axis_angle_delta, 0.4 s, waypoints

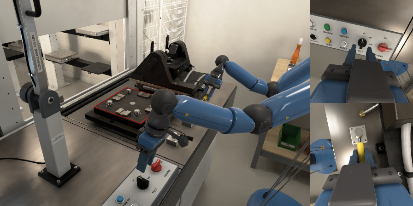R 622 -32 45, 13 52 -84, 99 -2 14, 22. L 593 678 129, 17 15 -97, 1 -99 -15, 33. Camera 312 1147 653, 42 -77 -49, -87 -49 4

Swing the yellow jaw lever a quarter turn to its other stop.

right position: 0.3 -0.1 0.0; rotation: 0.06 0.01 1.00 2.3; gripper: 1.8
left position: 0.0 0.0 0.0
